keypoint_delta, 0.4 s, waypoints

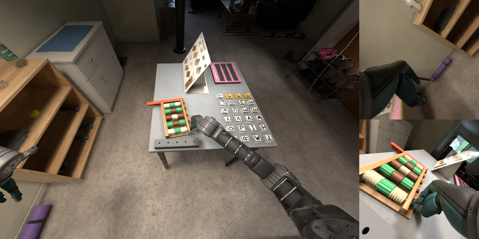R 91 657 358, 0 100 0, -19 0 98, 0, tips 15 48 122, 23 49 124, 5 49 123, -10 43 56. L -603 510 -9, 2 87 -49, 100 2 7, 21, tips 15 -21 124, 15 -72 125, 7 -44 74, -10 -41 66. Base. Head -20 57. Camera 695, 0 84 54, 100 0 0

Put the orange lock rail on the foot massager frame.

R538458505502499495500499504t500488502i501509501m501509501r500498507 L500500500494499500503500500t500500500i500500500m500500500r500500500 B500500500 E500500
